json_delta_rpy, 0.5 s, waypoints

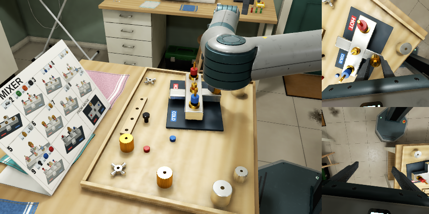R 475 -214 264, 0 0 -100, 0 100 0, 128. L 476 203 102, 0 0 -100, -61 -79 0, 37. Base. Camera 300 1063 687, 33 -71 -63, -91 -42 0

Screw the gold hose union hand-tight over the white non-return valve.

{"right": {"position": {"x": 0.8, "y": -0.6, "z": 0.5}, "rotation": {"roll": 0.1, "pitch": -0.1, "yaw": -0.1}}, "left": {"position": {"x": 3.8, "y": -1.8, "z": -0.2}, "rotation": {"roll": 0.1, "pitch": -0.2, "yaw": 43.3}, "grip": 0.38}, "base": {"forward": 0.6, "left": -0.4, "turn_left": 0.0}}
